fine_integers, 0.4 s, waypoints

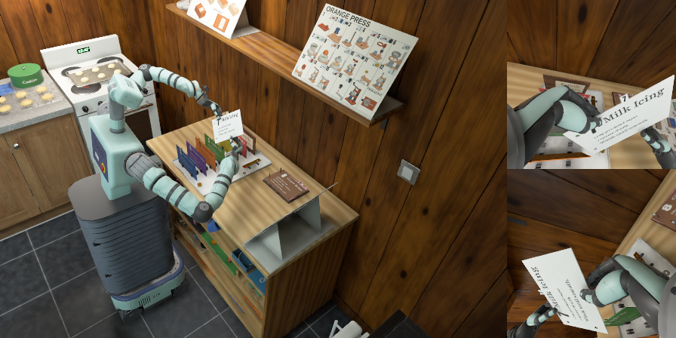R 556 -167 269, 15 93 33, 88 2 -47, 7, tips 13 30 103, 17 48 104, 4 52 105. L 562 -32 309, -6 -87 -49, -84 -22 50, 0, tips 13 -35 104, 19 -43 105, 5 -45 105. Base. Camera -251 -1481 1391, 44 62 -65, 83 -56 3
55622,-16720,26870,-11766,-5606,-10451,690,1314,3019,10337,1749,4773,10446,358,5163,10471,56177,-3166,30853,18548,-10487,5365,0,1321,-3453,10419,1900,-4270,10544,458,-4469,10496,0,0,0

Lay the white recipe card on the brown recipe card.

55625,-16231,27064,-11760,-5618,-10450,158,1314,3119,10437,1780,4442,10515,327,4538,10524,56164,-3192,30864,18540,-10485,5369,57,1786,-5648,9410,1581,-2743,9806,385,-3807,10076,-5,0,-1
